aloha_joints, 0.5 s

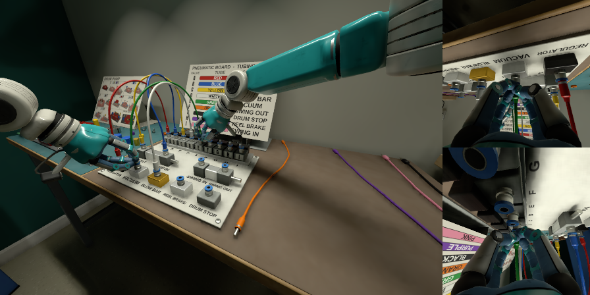R joints 84 11 -88 41 108 -34 -63, 645 62 72, 38 54 -75, -27 84 47, 0, tips 0 0 119, 6 0 122, 0 14 121, -12 0 121. L joints 40 65 -52 111 62 -43 -34, 499 236 58, 49 -45 -75, 10 88 -46, 0, tips 0 -1 119, 7 0 123, 0 -14 122, -12 0 121. Torso joints 487. Base. Head 0 25. Camera 165 -1 251, 91 0 -42, 0 -100 0
[0.701, 1.137, -0.906, 1.944, 1.089, -0.757, -0.590, 0.00, 0.000, -0.001, 0.119, 0.007, 0.000, 0.123, 0.000, -0.014, 0.122, -0.012, 0.000, 0.121, 1.463, 0.196, -1.536, 0.708, 1.877, -0.591, -1.094, 0.00, 0.000, 0.000, 0.119, 0.006, 0.000, 0.122, 0.000, 0.014, 0.121, -0.012, 0.000, 0.121, 0.487, 0.000, 0.000, 0.000, -0.001, 0.438]

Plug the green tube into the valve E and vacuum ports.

[0.697, 1.116, -0.926, 1.914, 1.091, -0.761, -0.605, 0.00, 0.000, -0.023, 0.098, -0.032, 0.000, 0.082, 0.000, 0.023, 0.088, 0.023, 0.000, 0.089, 1.439, 0.149, -1.518, 0.625, 1.895, -0.623, -1.154, 0.00, 0.000, 0.021, 0.099, -0.031, 0.000, 0.083, 0.000, -0.022, 0.089, 0.023, 0.000, 0.089, 0.485, 0.000, 0.000, 0.000, -0.001, 0.438]
